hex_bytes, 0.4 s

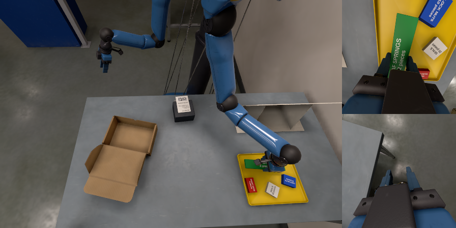R -418 765 722, -36 91 -20, -49 0 87, 40. L 500 830 140, 13 99 -1, -6 0 -100, 44. Base. Camera 894, 1 89 46, 100 -2 0

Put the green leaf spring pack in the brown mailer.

80080080080080080093331F7205CF78A7A1DFDA27800800800
